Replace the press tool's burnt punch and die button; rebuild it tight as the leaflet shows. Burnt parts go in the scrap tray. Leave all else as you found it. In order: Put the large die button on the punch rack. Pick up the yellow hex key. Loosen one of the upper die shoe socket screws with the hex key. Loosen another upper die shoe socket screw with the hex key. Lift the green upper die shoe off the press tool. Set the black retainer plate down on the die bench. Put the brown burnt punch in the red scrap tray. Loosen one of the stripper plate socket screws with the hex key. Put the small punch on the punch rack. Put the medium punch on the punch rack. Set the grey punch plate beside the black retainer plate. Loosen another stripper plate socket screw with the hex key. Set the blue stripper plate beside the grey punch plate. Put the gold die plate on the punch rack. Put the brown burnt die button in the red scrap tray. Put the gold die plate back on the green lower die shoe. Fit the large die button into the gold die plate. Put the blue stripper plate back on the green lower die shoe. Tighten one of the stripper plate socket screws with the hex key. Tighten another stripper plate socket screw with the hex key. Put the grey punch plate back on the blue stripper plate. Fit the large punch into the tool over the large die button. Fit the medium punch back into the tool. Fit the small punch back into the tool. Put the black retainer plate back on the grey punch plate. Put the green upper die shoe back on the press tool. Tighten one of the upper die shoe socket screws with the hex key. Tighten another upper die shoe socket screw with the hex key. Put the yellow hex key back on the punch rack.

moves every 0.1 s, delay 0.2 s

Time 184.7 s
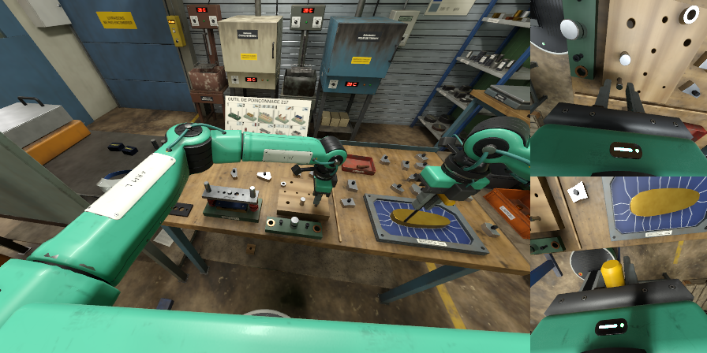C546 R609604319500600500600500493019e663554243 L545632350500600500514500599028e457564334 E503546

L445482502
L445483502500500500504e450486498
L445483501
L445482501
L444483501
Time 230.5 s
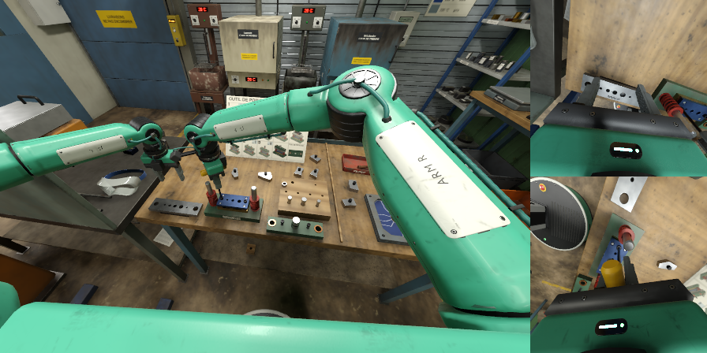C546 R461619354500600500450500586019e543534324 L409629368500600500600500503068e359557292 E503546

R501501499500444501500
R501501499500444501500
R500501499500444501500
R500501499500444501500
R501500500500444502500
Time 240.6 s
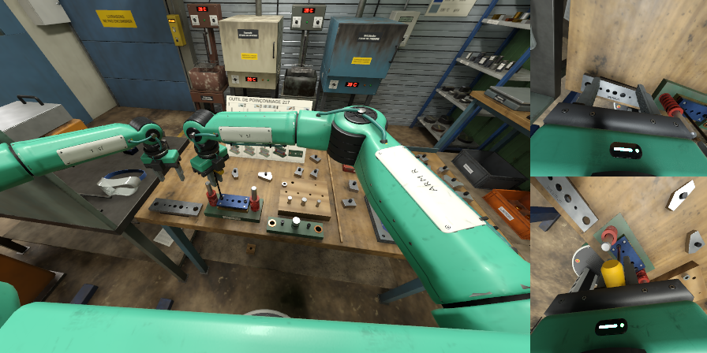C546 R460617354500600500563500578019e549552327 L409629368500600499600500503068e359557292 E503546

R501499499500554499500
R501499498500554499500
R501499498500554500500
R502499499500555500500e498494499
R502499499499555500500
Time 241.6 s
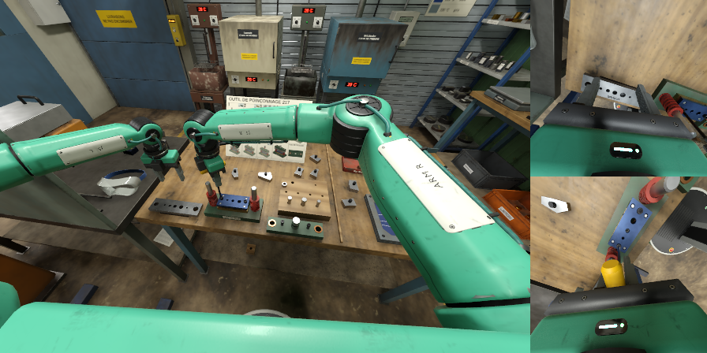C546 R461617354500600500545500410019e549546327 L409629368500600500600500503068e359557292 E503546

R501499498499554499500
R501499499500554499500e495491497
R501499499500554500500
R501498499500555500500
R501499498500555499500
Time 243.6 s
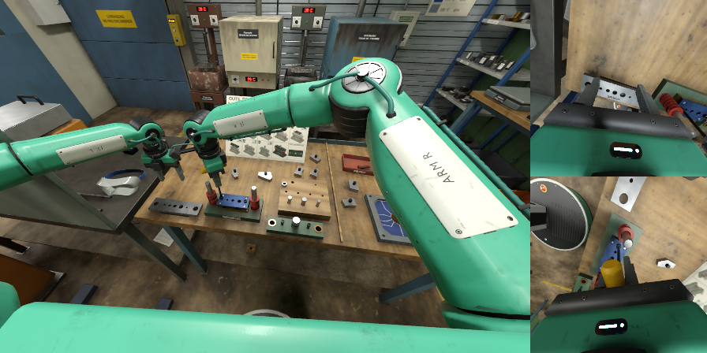C546 R461617354500600500453500588019e544532323 L409629368500600500600500503068e359557292 E503546

R501501499
hold
hold
R501501499500477500500
R501501499500455500500
R501501499500446501500
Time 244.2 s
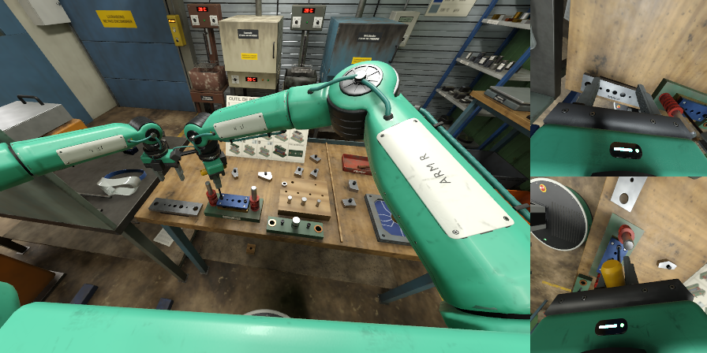C546 R461619354500600500453500588019e543533323 L409629368500600500600500503068e359557292 E503546

R500501499500445501500e502512503
R500501499500445501500
R500501499500444501500
R501501499500444502500
R501501499500444502500
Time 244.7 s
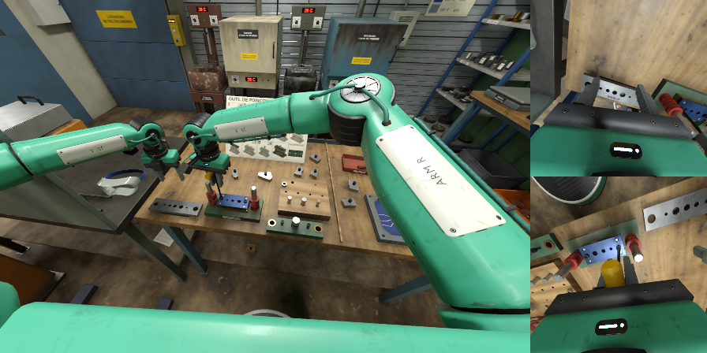C546 R460619354501600500401501516019e545538325 L409629368500600500600500503068e359557292 E503546

R501501500500445501500
R501501500501445501500
R500501500501445501500
R500501500501444502500
R500501500500444502500
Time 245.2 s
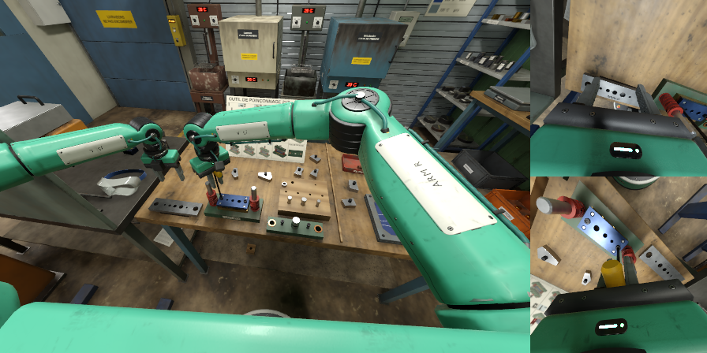C546 R460619354501600500435500424019e547543326 L409629368500600500600500503068e359557292 E503546

R500501500501444502500e501507501
R500501499501444502500
R500501499500445502500
R500500499500445502500
R500500499500445502500
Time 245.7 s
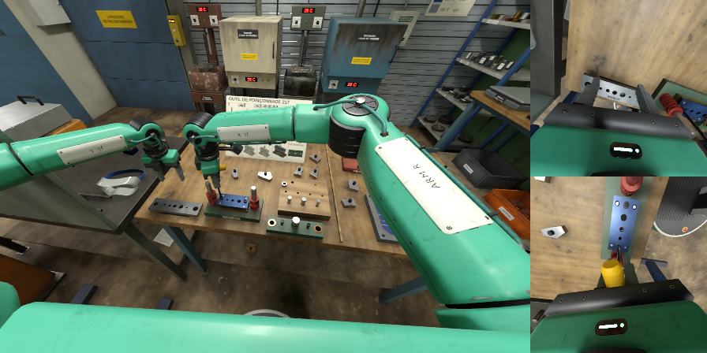C546 R461619354501600500530500405019e547546327 L409629368500600500600500503068e359557292 E503546

R500500499500444502500
R500500498500444501500
R500500498500444501500
R501500499500445501500
R501500499500445501500
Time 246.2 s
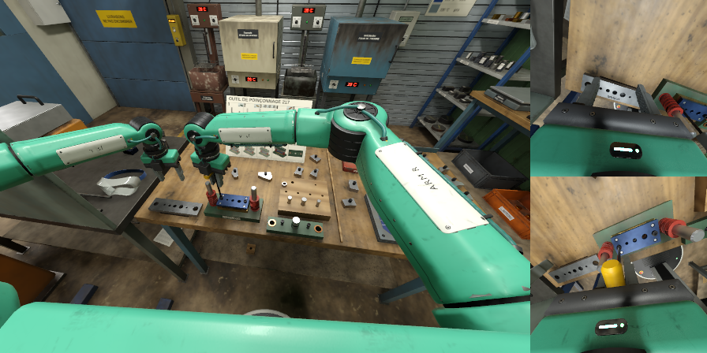C546 R460619354500600501597500476019e549550327 L409629368500600500600500503068e359557292 E503546

R501500499500449501500e498503500
R501500499500467500500
hold
hold
hold
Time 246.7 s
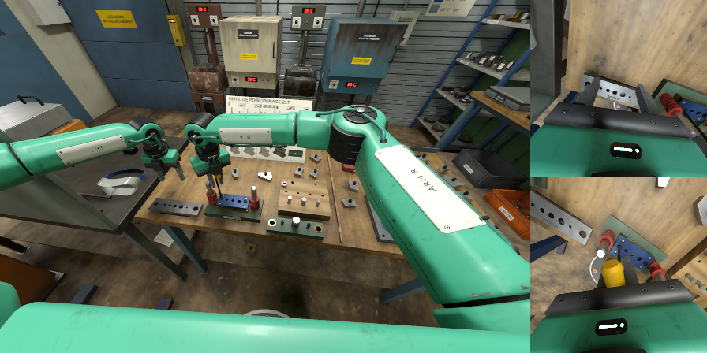C546 R460619354500600500581500559019e549551328 L409629368500600500600500503068e359557292 E503546

R502491499
R503482499500503500500
R505477499500520500500
R507479498500539500500
R509486497500548500500
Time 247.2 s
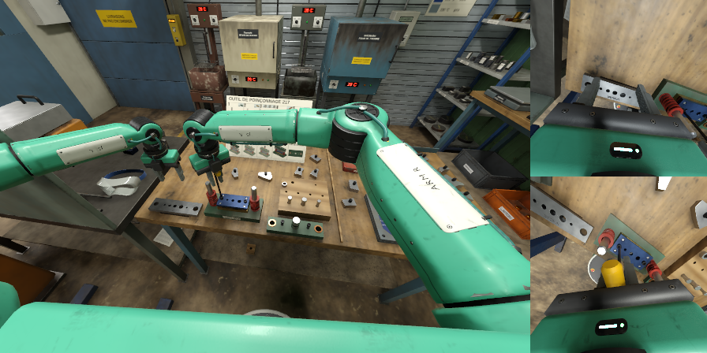C546 R461616354500600500580500559019e549550327 L409629368500600499600500503068e359557292 E503546

R510493497500550500500
R510497498499551499500
R509497498499551499500
R509497498500550500500
R509498497500550500500
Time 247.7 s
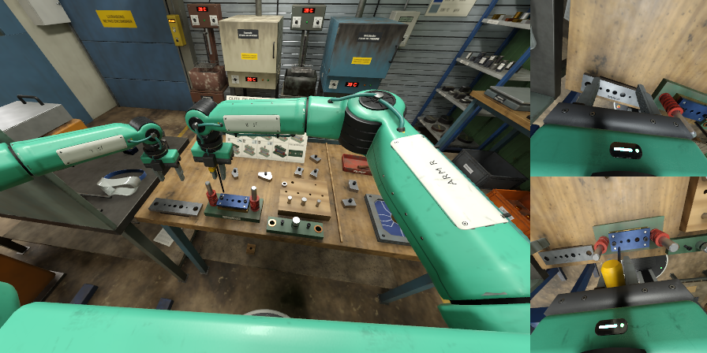C546 R465610354500600500598500480019e553544327 L409629368500600500600500503068e359557292 E503546

R510498497500550500500
R509498497500551499500e504489498
R509498497500551499500
R509498497500551500500
R509498498500551500500
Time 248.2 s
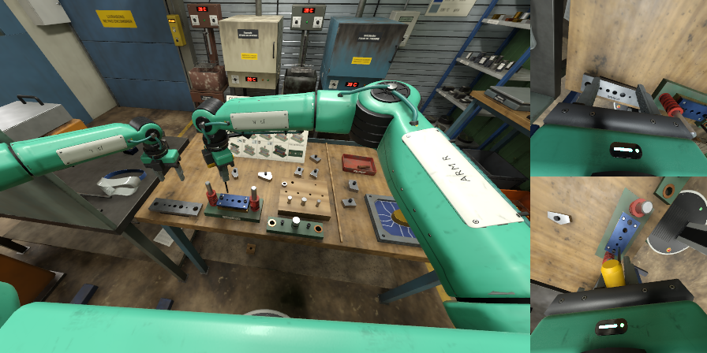C546 R469609353500600500543500410019e557539327 L409629368500600499600500503068e359557292 E503546

R510498498499550500500
R510498498500550500500
R509497497500551499500
R509498497500551499500e500488497
R509497497500551499500e501486496
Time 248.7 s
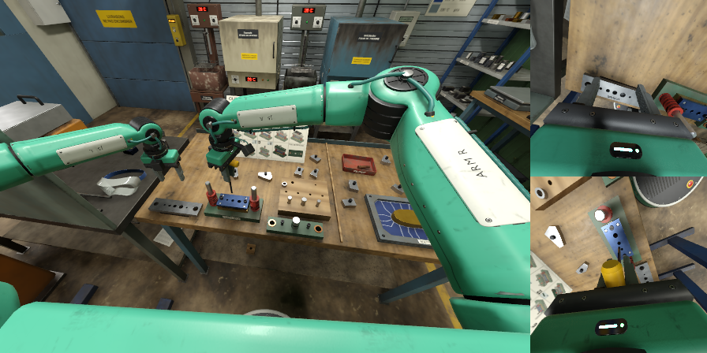C546 R473609352500600500452500412019e561534326 L409629368500600499600500503068e359557292 E503546

R510498497500551500500e502486496
R509498497500550500500
R509498498499550500500
R509498498499551499500
R509498497500551499500
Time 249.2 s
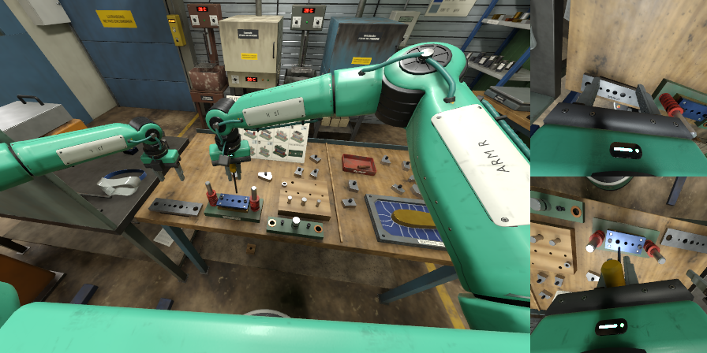C546 R478608352500600500401500487019e563526324 L409629368500600500600500503068e359557292 E503546

R509499497500550499500
R510501497500550499500
R509505497500549500500
R507514498500537500500
R505522499500523500500
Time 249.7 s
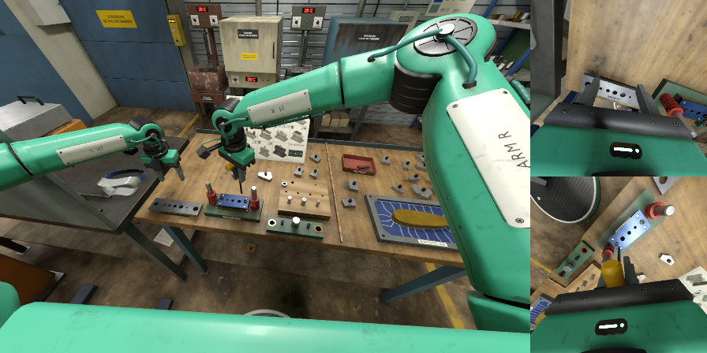C546 R482608351500600500431500572019e563519321 L409629368500600500600500503068e359557292 E503546

R503519499500511500500
R501511498
hold
hold
hold
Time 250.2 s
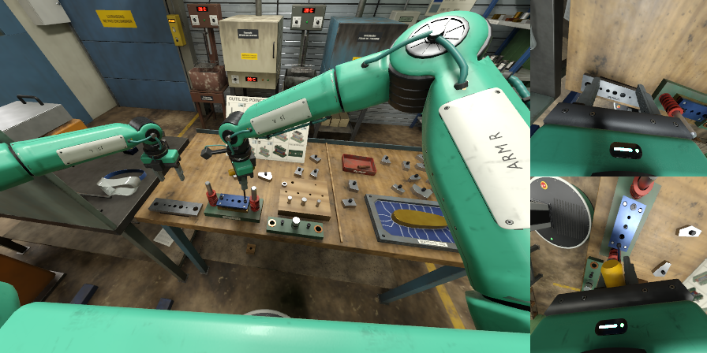C546 R484617351500600500464500593019e562519321 L409629368500600499600500503068e359557292 E503546

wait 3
R501499499
hold
hold
R501503499
R501506500
R501508500
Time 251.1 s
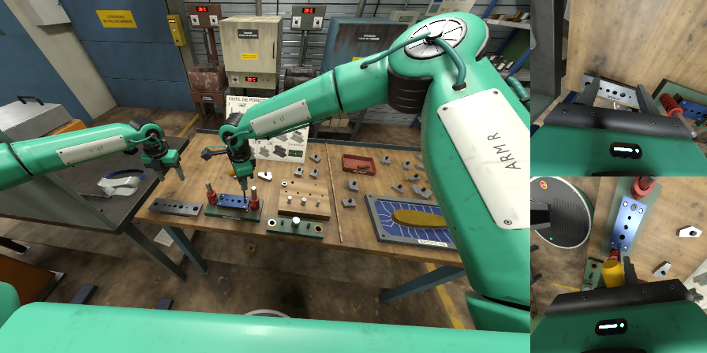C546 R484617351500600500464500593019e562519321 L409629368500600500600500503068e359557292 E503546

R501507499
R501504498
hold
hold
R501501499500478500500
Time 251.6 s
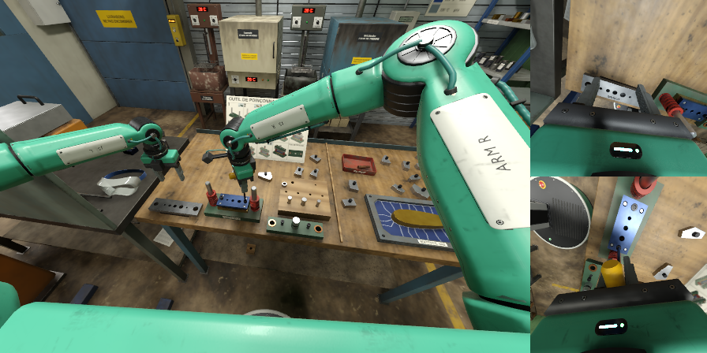C546 R484620351500600500463500593019e561521322 L409629368500600500600500503068e359557292 E503546

R501502499500456500500
R501502500500447501500e506516506
R500502500500446501500
R500502500501445501500
R500501500501445501500
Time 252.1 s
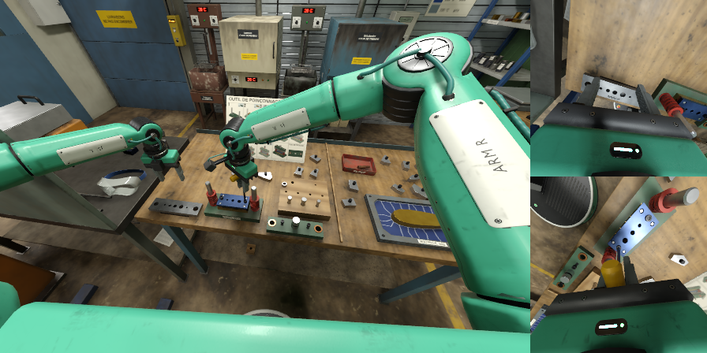C546 R484620351500600500423500564019e563525324 L409629368500600500600500503068e359557293 E503546

R501501500500445501500
R501501500501445501500
R501501500501446501500
R500501501501446501500
R500501501501445501500e503513503
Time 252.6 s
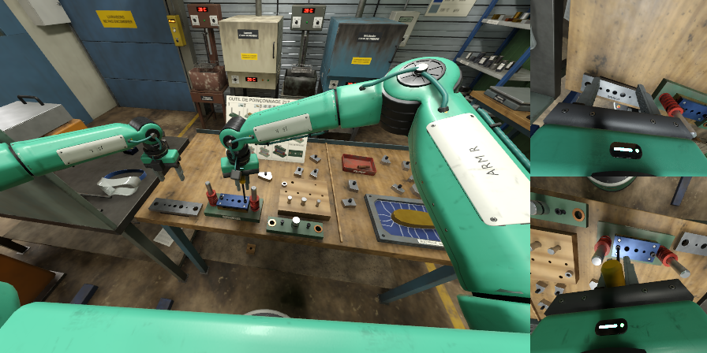C546 R483620351500600499405500470019e567532326 L409629368500600500600500503068e359557292 E503546

R500501501501446502500
R500501501501446502500
R500501501501445502500e503510502
R500501500501445502500
R500501499501446502500
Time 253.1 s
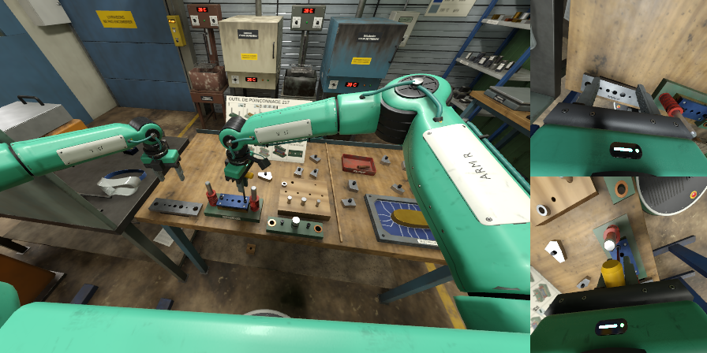C546 R484620351501600499473500404019e569538327 L409629368500600500600500503068e358557293 E503546

R500501499501446502500
R500501499500445502500
R500501499500445501500e502509501
R500501499500446501500
R500501499500446501500
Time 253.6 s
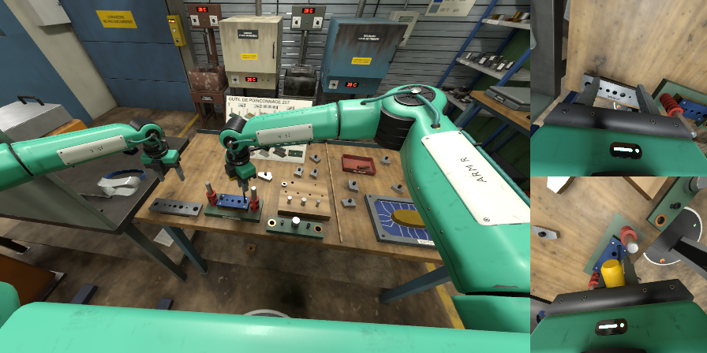C546 R484621351501600500567500426019e570543328 L409629368500600500600500503068e359557292 E503546

R501501499500449501500
R501501499500467501500
hold
R501501500
R501501500501499500500
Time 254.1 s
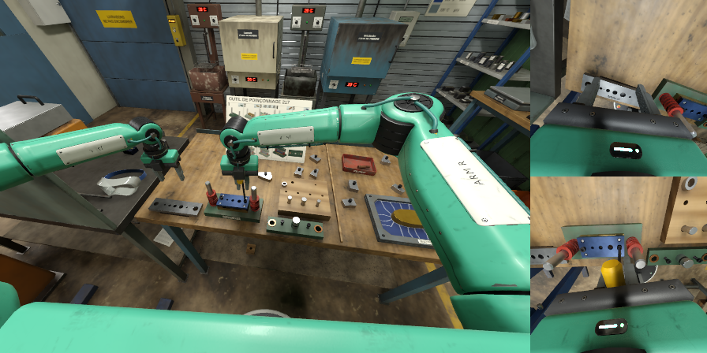C546 R483620351500600500600500502019e572546328 L409629368500600500600500503068e359557292 E503546

hold
R501500500501501500500
R501495500501506500500
R501490500501514500500
R501490499501529500500e497490499
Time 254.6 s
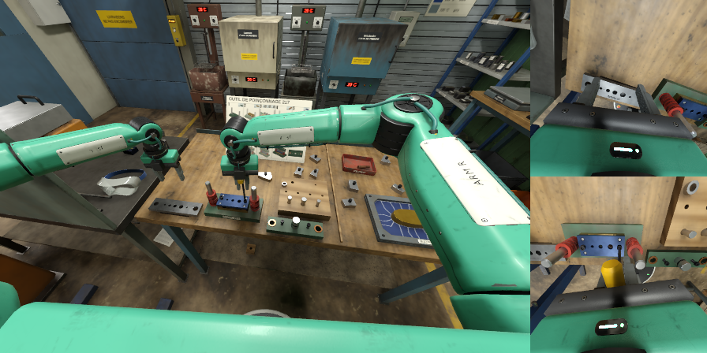C546 R483620351500600500600500504019e572546328 L409629368500600500600500503068e359557293 E503546

R502495498500543500500e497490499
R502499498499550500500
R501499498500551500500
R501499499500551500500
R502499499500551500500
